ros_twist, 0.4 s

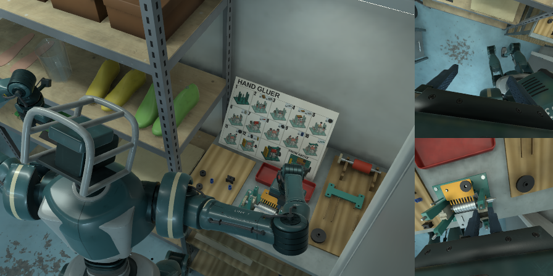R 231 -535 132, 0 0 -100, -36 -93 0, 19. L 229 221 432, 0 0 -100, -34 -94 0, 110. Base. Camera -501 -402 1421, 61 10 -79, 14 -99 -2

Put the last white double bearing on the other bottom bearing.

right_twist: {linear: {x: 0.000, y: 0.000, z: -0.026}, angular: {x: 0.00, y: 0.00, z: 0.00}}
right_gripper: {position: 0.014}
left_twist: {linear: {x: 0.000, y: 0.000, z: 0.000}, angular: {x: 0.00, y: 0.00, z: 0.00}}
left_gripper: {position: 0.110}
cmd_vel: {linear: {x: 0.000, y: 0.000}, angular: {z: 0.000}}
